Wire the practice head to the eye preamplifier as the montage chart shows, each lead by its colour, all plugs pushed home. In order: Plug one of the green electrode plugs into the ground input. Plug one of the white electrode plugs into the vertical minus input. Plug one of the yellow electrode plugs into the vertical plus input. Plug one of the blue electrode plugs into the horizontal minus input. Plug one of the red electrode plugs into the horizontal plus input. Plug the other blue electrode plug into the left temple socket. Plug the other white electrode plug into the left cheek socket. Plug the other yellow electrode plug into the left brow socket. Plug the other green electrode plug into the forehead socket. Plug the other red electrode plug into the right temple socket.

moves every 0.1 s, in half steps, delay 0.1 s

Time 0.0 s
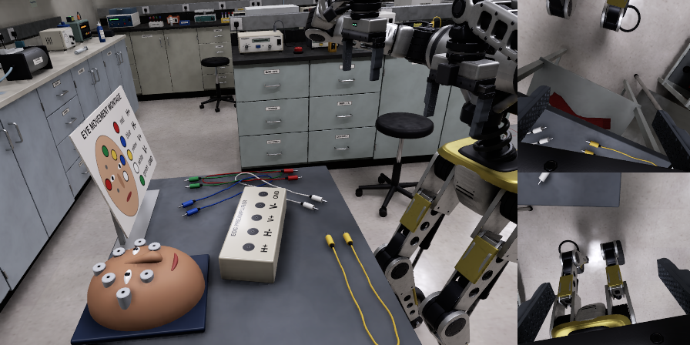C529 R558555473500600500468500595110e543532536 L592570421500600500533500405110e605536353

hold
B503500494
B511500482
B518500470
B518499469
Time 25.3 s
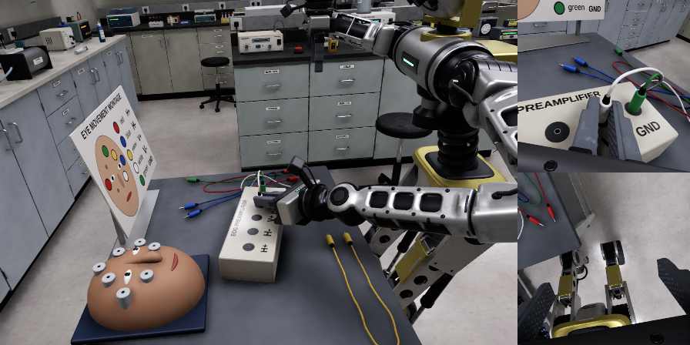C529 R536555501500600500506500600110e545532565 L493604412428531562566501575011e587564337

hold
L504516498
L504498498
L506494500
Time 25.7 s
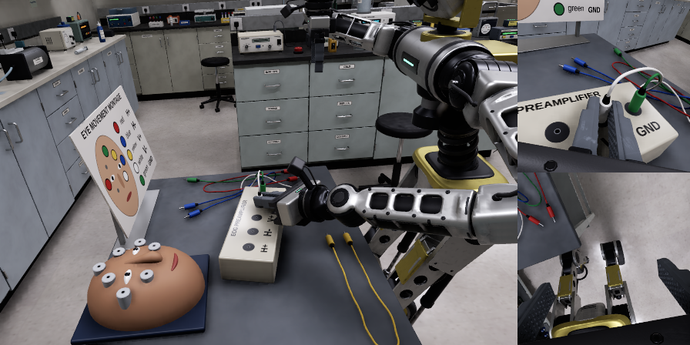C529 R535555501500600500506500600110e545532565 L493604412429532562566501575011e586561336

hold
hold
hold
hold
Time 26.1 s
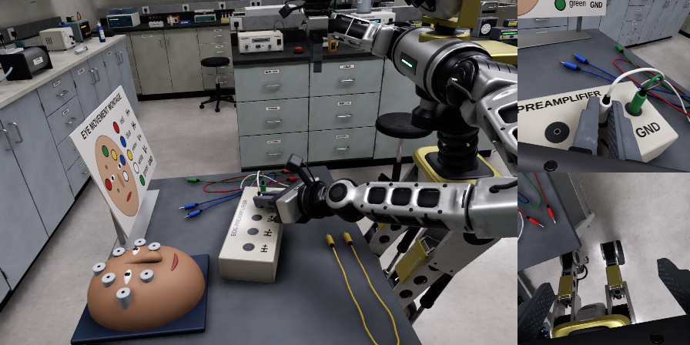C529 R535555501500600500506500600110e545532565 L493604412429534561565500576011e586560336

hold
L504494498500500500515
L504494498500500500512
hold
hold
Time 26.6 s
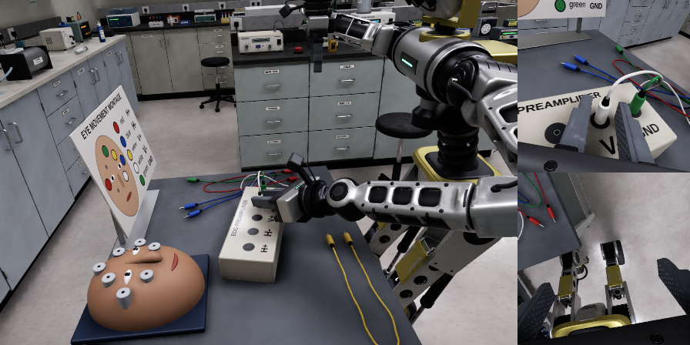C529 R535555500500600500506500600110e545532565 L494603412429534561565500576023e586560336

hold
hold
hold
hold
Le503504500
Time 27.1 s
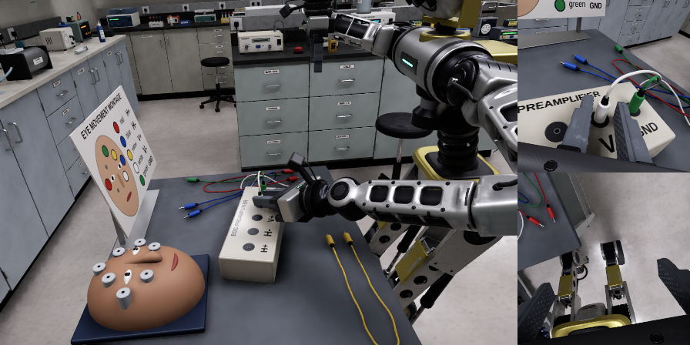C529 R535555501500600500506500600110e545532565 L494603412429534561565500576023e586560336

hold
Le503510503
hold
Le506514503
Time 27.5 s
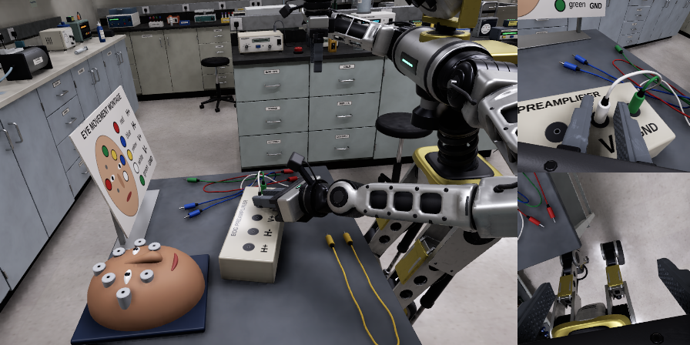C529 R535555501500600500506500600110e545532565 L494603412429534561565500576023e587561336

hold
Le506514503
Le507518504
Le511526505
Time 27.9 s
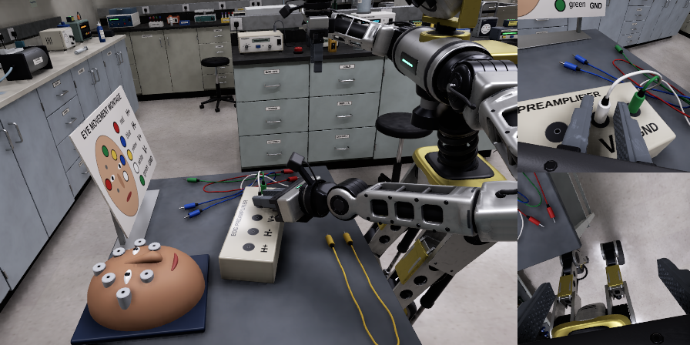C529 R535555501500600500506500600110e545532565 L494603412429534561565500576023e588564337

L499500501e516534507
Le520550514
Le526560519
L504496496e527552518
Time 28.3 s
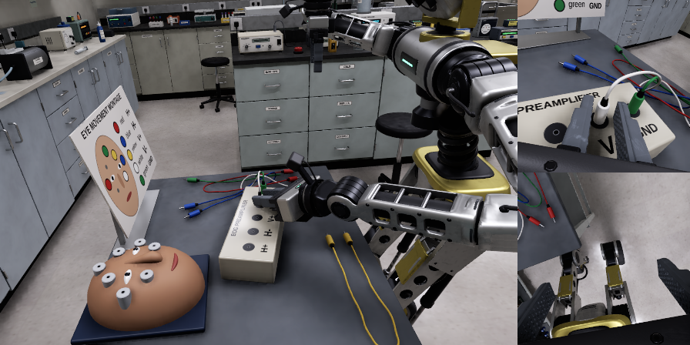C529 R535555501500600500506500600110e545532565 L494603412429534561565500576023e593574339

L512484487e526508502
L524472481e528470488
L533460474e542464488
L537454469504500496500e557488498
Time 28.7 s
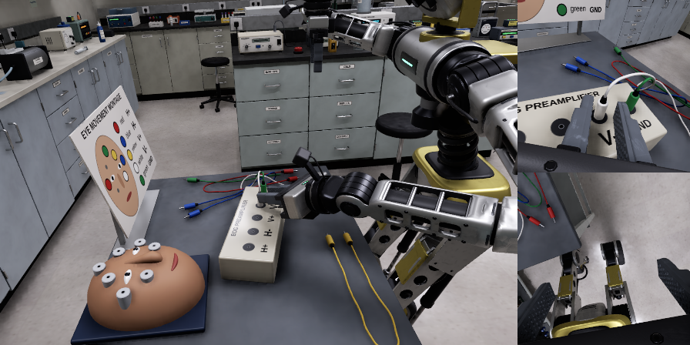C529 R535555501500600500506500600110e545532565 L499598408429534561565500576023e600572338

L539456468514496480500e555502506
L536464471523490464509e543504507
L532478475533486451500e527498504
L528492477535482442500
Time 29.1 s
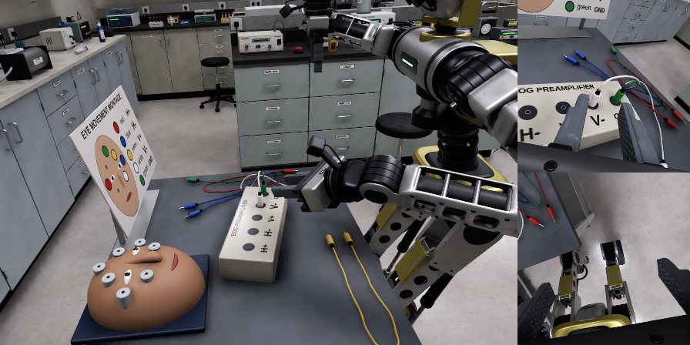C529 R535555501500600500506500600110e545532565 L506590402434541563557474578032e609572340

L528502477537478438500
L528506477534476438500
L528508477531476438500
L528510477530474440500e503496500
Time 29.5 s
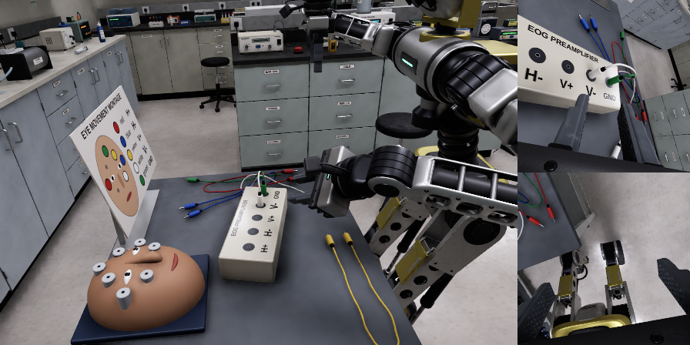C529 R535555501500600500506500600110e545532565 L512591397443551564528439574032e611570339

L528512479527472440500e501502501
L528514479525470438500
L526514481522468439500e496496499
L526514481520466439500e496500499
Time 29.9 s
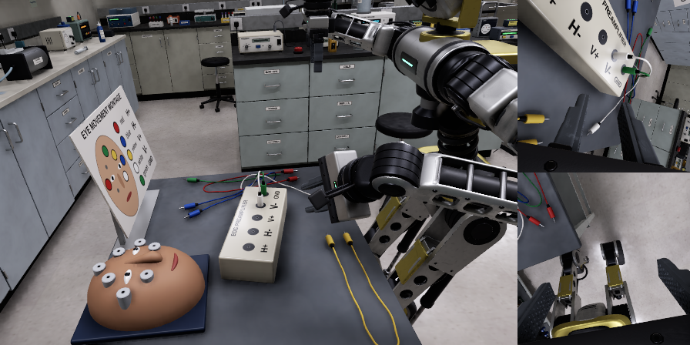C529 R535555501500600500506500600110e545532565 L518593393455562565480423560032e612569339

L528514479517464439500
L529516481517464439500e494496497
L528520482514462439500e493500499
L524522484513460440500e493490496
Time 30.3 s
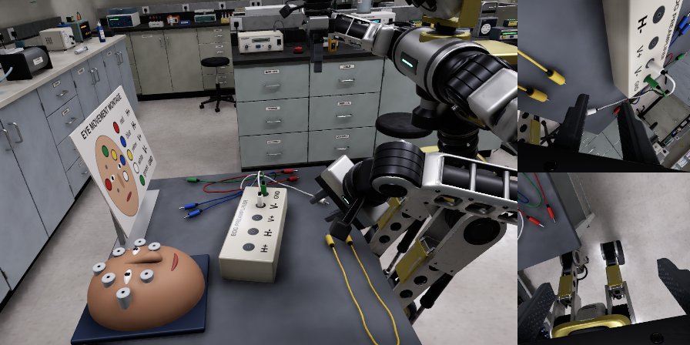C529 R535555501500600500506500600110e545532565 L525597388470572563429440536032e611569339

L524526487508458442500e490490496
L522530488506458442500e487494496
L518532492503456442500
L513536498501458443500
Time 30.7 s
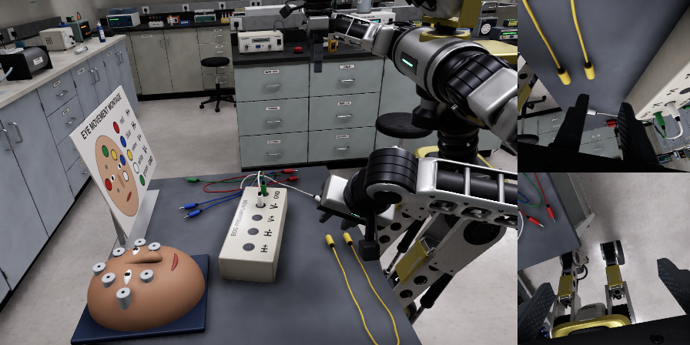C529 R535555501500600500506500600110e545532565 L529603386484579559403476506032e608566338

L509536505500466456500e477484492
L504532507499476472500e483498498
L502518504500486486500e489502500
Le497500500
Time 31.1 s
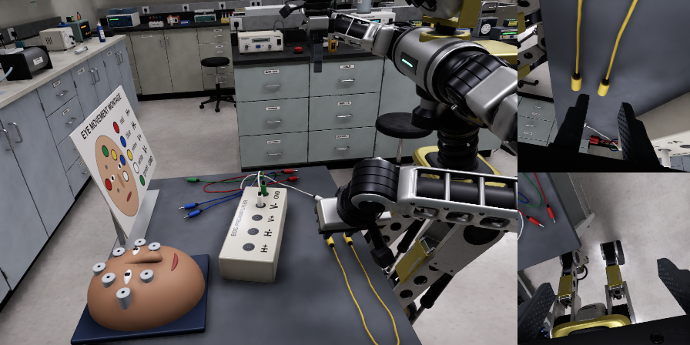C529 R535555501500600500506500600110e545532565 L530610387492582557401500487032e604564337

hold
hold
L498516514500502500493
L496534527500504500500
L495536528500504500500
